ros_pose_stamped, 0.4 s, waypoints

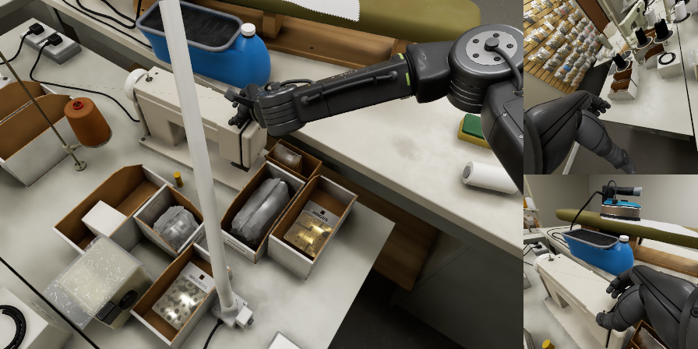R 409 -715 257, 53 -21 -82, -38 -93 0, 34, tips 13 16 104, 17 63 105, 4 63 105, -10 64 102, -23 65 92. L 557 -18 435, 0 0 -100, -100 0 0, 81, tips 13 10 103, 18 -89 104, 3 -89 105, -11 -90 102, -24 -88 86. Camera 455 -185 835, -11 -53 -84, -98 17 2
right_pose: {position: {x: 0.4089, y: -0.7145, z: 0.2574}, orientation: {x: 0.936, y: -0.183, z: 0.294, w: 0.056}}
right_gripper: {position: 0.0340}
right_thumb: {thumb_x: 0.0126, thumb_y: 0.0161, thumb_z: 0.1042}
right_index: {index_x: 0.0174, index_y: 0.0629, index_z: 0.1049}
right_middle: {middle_x: 0.0036, middle_y: 0.0625, middle_z: 0.1053}
right_ring: {ring_x: -0.0102, ring_y: 0.0635, ring_z: 0.1022}
right_little: {little_x: -0.0231, little_y: 0.0646, little_z: 0.0916}
left_pose: {position: {x: 0.5566, y: -0.0176, z: 0.4352}, orientation: {x: 0.707, y: -0.707, z: -0.002, w: 0.000}}
left_gripper: {position: 0.0806}
left_thumb: {thumb_x: 0.0126, thumb_y: 0.0103, thumb_z: 0.1033}
left_index: {index_x: 0.0178, index_y: -0.0890, index_z: 0.1043}
left_middle: {middle_x: 0.0033, middle_y: -0.0895, middle_z: 0.1053}
left_ring: {ring_x: -0.0106, ring_y: -0.0901, ring_z: 0.1021}
left_little: {little_x: -0.0237, little_y: -0.0879, little_z: 0.0858}

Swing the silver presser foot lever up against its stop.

right_pose: {position: {x: 0.4059, y: -0.7186, z: 0.2574}, orientation: {x: 0.936, y: -0.184, z: 0.294, w: 0.056}}
right_gripper: {position: 0.0339}
right_thumb: {thumb_x: 0.0127, thumb_y: 0.0158, thumb_z: 0.1042}
right_index: {index_x: 0.0175, index_y: 0.0624, index_z: 0.1051}
right_middle: {middle_x: 0.0036, middle_y: 0.0625, middle_z: 0.1054}
right_ring: {ring_x: -0.0102, ring_y: 0.0640, ring_z: 0.1021}
right_little: {little_x: -0.0231, little_y: 0.0652, little_z: 0.0917}
left_pose: {position: {x: 0.5564, y: -0.0175, z: 0.4351}, orientation: {x: 0.707, y: -0.707, z: -0.001, w: 0.000}}
